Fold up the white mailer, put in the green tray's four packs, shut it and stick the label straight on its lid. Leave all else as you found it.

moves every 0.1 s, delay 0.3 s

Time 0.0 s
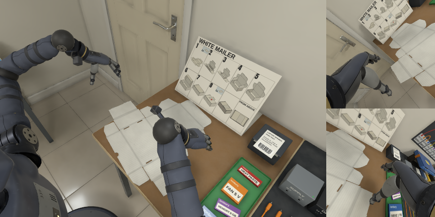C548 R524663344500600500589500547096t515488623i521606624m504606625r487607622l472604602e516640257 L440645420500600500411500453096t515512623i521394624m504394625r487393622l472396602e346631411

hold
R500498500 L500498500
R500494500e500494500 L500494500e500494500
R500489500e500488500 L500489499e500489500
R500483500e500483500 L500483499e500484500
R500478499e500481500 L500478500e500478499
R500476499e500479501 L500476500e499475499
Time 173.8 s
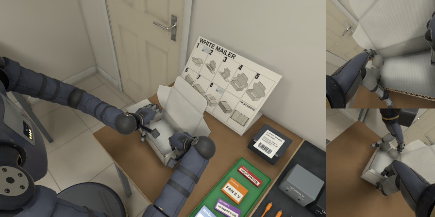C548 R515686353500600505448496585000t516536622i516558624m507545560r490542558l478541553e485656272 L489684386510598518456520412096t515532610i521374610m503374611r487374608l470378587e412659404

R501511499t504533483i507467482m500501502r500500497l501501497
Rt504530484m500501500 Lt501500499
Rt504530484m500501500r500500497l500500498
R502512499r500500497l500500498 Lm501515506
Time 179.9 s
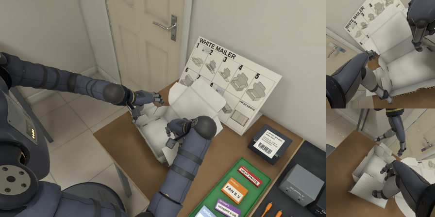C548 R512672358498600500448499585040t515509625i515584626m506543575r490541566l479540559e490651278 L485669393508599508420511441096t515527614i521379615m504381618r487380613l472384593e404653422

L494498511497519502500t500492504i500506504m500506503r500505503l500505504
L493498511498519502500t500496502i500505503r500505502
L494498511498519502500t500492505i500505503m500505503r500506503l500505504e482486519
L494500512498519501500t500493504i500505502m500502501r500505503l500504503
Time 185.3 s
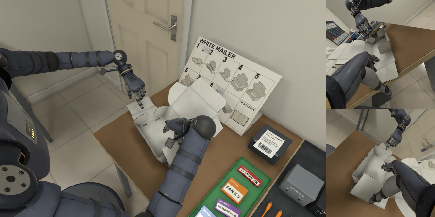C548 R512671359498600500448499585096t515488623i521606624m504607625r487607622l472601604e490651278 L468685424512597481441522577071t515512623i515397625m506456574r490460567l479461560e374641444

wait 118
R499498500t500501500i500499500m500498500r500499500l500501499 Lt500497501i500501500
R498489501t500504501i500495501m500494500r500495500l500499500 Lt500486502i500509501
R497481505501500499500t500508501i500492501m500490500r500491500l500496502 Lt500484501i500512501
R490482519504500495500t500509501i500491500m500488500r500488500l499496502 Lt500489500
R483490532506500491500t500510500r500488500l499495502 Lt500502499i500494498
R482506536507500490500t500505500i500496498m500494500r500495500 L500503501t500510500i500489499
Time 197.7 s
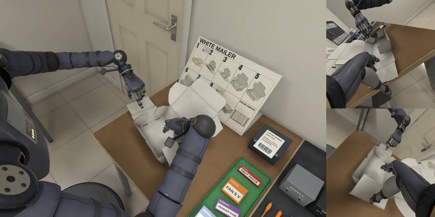C548 R511668359498600500448499585095t515490624i521599626m504603625r487603622l473598606e491650279 L468685424512597481441522577058t515504625i515405627m506456574r490460567l479462560e374641444

R485523531507500491500t500505500i500501499m500496500r500496500 L500506503501501500500t500499500i500499500
R491539518505500494500t500502500m500499500 L501509504t500490500i500507501r500500499l500499499
R497547505t500509500i500498500m500498500 L502510504501502500500t501478499i501518501m500500497r500500497l500500498
R500546499t500502500 L502511504501502500500t500500499i500502499m500501500r500500499l500499500
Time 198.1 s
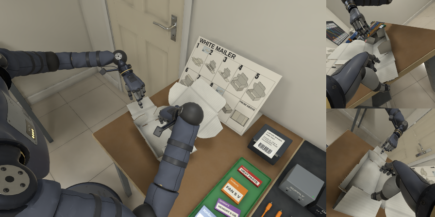C548 R505667372510599508448498585076t515501624i521591626m504592625r487592622l473589609e487653284 L468686425512597481441522577061t515504625i515401625m506456574r490460567l479462560e374641444

R500538499t500506500m500498500 L502511505501502500500t500502497i500505490m500500501l500500501
R500528500t500498500m500500501 L502514504500501499500t501499490i500506482r500500501l500500501
R500521500 L501515501t501491484i501509485
R500517499t500497500 L501510499500500499500t501487494i501505502m500500499r500500499l500500499
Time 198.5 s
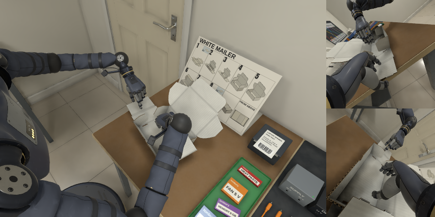C548 R504683375513598511448498585068t515507624i521590626m504590625r488590622l473589609e483658282 L469690426511598482443521579038t516488624i515415626m506456573r490460565l479461559e376642443

R500516499 Lt499502498i500500498m501500500r500500501l501500500
R501517498 Lt499501498i500501498r500500501
Rt501500501 Lt500492494i501510493m500500498r500499499l500500499
Lt501480492i502517494m500500497r500500497l500500497
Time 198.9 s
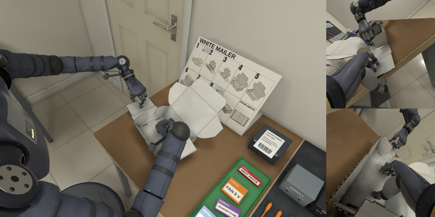C548 R504692375514598511448498585070t515505624i521590626m504590626r488590622l473589609e480660282 L469695427513598482444522580028t516482613i516422615m506456574r490460565l478461559e377644441

Ri501500500 Lt501481494i502517494m500500497r500500497
Lt500509499i499490500m500500502r500500501l500500501
Rm500500499 Lt500515500i498482502m500500502r500500502
Rt502501500i501501500 Lt499517500i497479502
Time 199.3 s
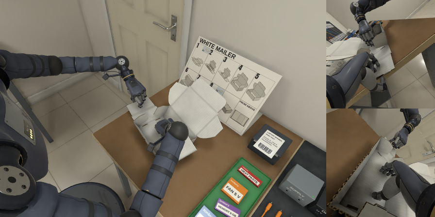C548 R504692375515598511448498586071t514504624i520589625m504590626r488590622l473589609e480660282 L469695427513598482444522580013t516473608i518435607m506456572r490460564l479461558e377644441

Lt500506500i499494500m500500501r500500501
Lt500500499i500501500
L505501497499500500500t500498499
Rt502501501 L509501489i500503500
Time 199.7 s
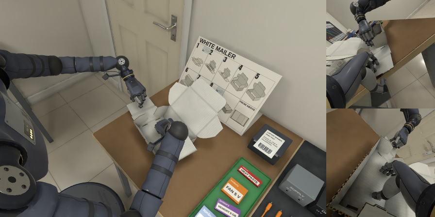C548 R504692375515598511448498586070t514504624i521589625m504589625r488590622l473589609e480660282 L469695427513598482444522580032t516485607i516420608m507456573r490460565l478461559e377644441

L512495485497500499500
Rt503502501 L511485485495500497500i500501500
L510476488495500496500
Ri501500501 L510471489495500497500e500494504
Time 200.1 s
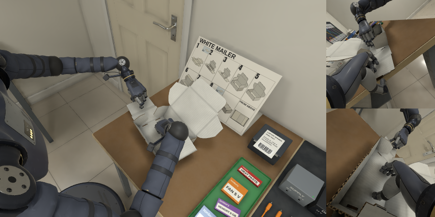C548 R504692375515598511448498586071t514504624i521589625m504590625r488590622l473589609e480660282 L471695424513597481444523580031t516485607i516421608m507456574r490460566l478461559e379645440

L511469488495500497500e503493505
L512470486495500497500
L514472483496500497500
L515474480496500498500
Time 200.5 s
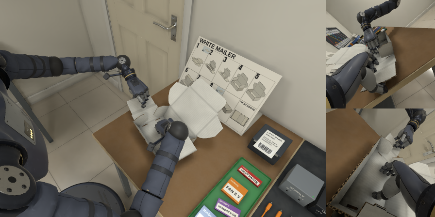C548 R504692375515598511448498585070t515504624i521589625m504590625r488590622l473589609e480660282 L475684418518595474445532578031t516485607i516422608m507456574r490460566l478461559e379644441

L517478478497500499500
L519482476498500499500
Ri501500500 L520487473498500499500t500499500
L520491472
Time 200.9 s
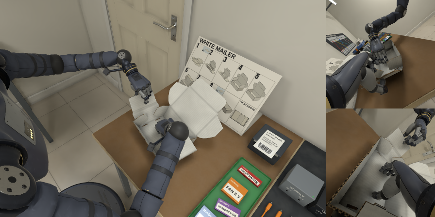C548 R504692375515598511448498585070t515504624i521589626m504590625r488590622l473589609e480660282 L479671410522592469447538575031t516485607i516422608m507456574r490460566l478461559e382643441

Ri501500499 L511496486501500501500
L496500513503500502500
L483505535505500504500
Rt503501501 L478509544507500505500e480486515
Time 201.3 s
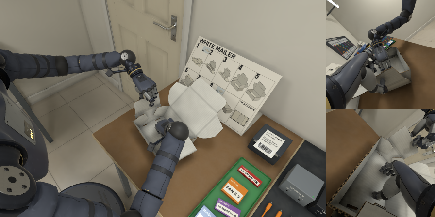C548 R504692375515598511448498586070t515504624i521589626m504590625r488590622l473589609e480660282 L487666398523591467447540575030t516484607i516422608m507456574r490460566l478461559e389643439

Ri500500501 L484506537508497507500t499505506i499496507
L495498522508491508500t499505505
L504491507508486509500t500506508i500493511
Rt503502500 L509488500507484508500t500506509
